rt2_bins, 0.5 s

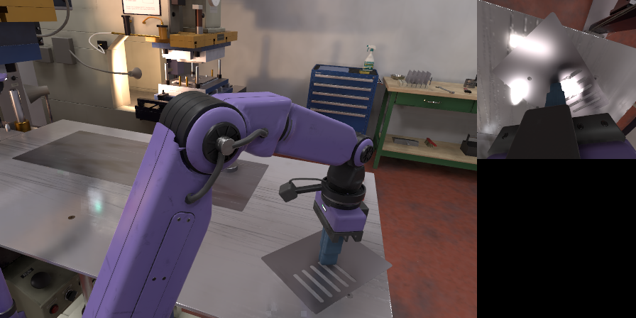R 510 20 13, 1 1 -100, -34 -94 -1, 0. Camera 154 -293 408, 42 80 -42, 90 -44 4

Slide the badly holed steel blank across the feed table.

0 124 117 131 128 128 128 255
